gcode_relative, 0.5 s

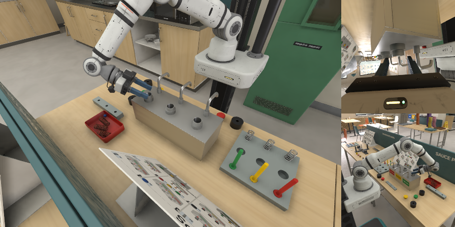R 556 -96 169, -44 77 -46, -87 -50 0, 50. Base. Camera 903 322 556, -55 -46 -70, -63 78 -2

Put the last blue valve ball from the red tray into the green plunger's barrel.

G91 G1 X30.1 Y-38.8 Z-0.5 A-11.6 B-5.1 C-4.7 S0.0
